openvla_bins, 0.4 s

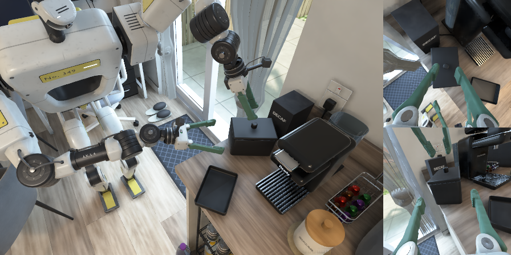R 94 32 898, 97 1 23, 15 74 -66, 124. L 211 -60 826, 45 69 56, -24 70 -67, 44. Camera 748, 1 -69 -73

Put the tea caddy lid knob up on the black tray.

140 132 135 128 128 128 255 133 136 136 128 128 128 90
